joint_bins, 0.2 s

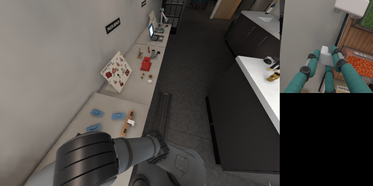R joints -79 -51 27 114 -10 46 56, -126 406 114, -1 -3 -100, -86 51 0, 32. Torso joints 791. Base. Camera 12 191 778, 59 17 -79, 29 -96 0

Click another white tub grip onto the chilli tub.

128 128 128 127 128 129 127 43 128 128 128 128
